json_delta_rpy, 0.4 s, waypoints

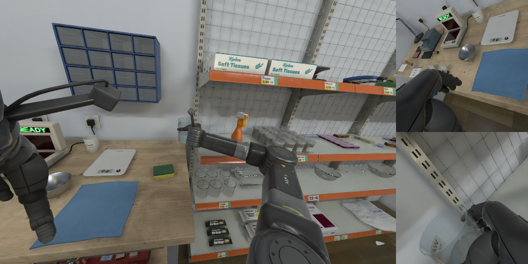R 550 -608 180, 94 -17 -31, -18 -98 0, 81, tips 15 0 124, 21 96 125, 4 96 125, -13 94 122, -28 93 108. L 365 -57 254, 0 0 -100, -100 0 0, 96, tips 15 12 123, 21 -106 124, 4 -106 125, -13 -107 122, -28 -104 102. Camera 101 -79 453, 52 -76 -39, -80 -59 8

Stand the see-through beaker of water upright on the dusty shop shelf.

{"right": {"position": {"x": -110.3, "y": -55.2, "z": 6.4}, "rotation": {"roll": 0.2, "pitch": 0.1, "yaw": -13.8}, "grip": 0.69, "thumb": {"thumb_x": 1.7, "thumb_y": 25.1, "thumb_z": -0.9}, "index": {"index_x": -0.1, "index_y": -13.5, "index_z": 1.1}, "middle": {"middle_x": 0.2, "middle_y": -6.6, "middle_z": 0.0}, "ring": {"ring_x": 0.5, "ring_y": -4.1, "ring_z": 0.4}, "little": {"little_x": 0.4, "little_y": 0.5, "little_z": -0.2}}, "left": {"position": {"x": -0.3, "y": 0.0, "z": 0.2}}}
